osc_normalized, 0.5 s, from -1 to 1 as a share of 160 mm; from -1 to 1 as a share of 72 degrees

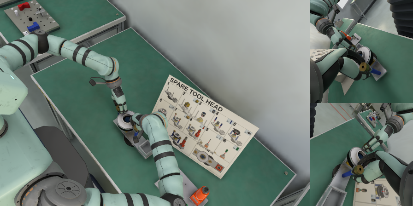R 423 -65 135, 1 -1 -100, 16 99 -1, 29, tips 13 19 104, 20 61 105, 5 60 105. L 423 62 135, 0 2 -100, 4 100 2, 30, tips 13 -18 105, 20 -61 105, 6 -60 105. Base. Camera 88 -429 1080, 42 36 -83, 75 -65 10

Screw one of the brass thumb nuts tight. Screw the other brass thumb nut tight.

[0.002, 0.010, 0.003, 0.008, 0.003, 0.728, 0.26, 0.000, 0.000, 0.000, 0.000, 0.000, 0.000, 0.000, 0.000, 0.000, -0.004, -0.002, 0.000, -0.005, -0.001, 0.777, 0.26, 0.000, 0.000, 0.000, 0.000, 0.000, 0.000, 0.000, 0.000, 0.000, 0.000, 0.000, 0.000]
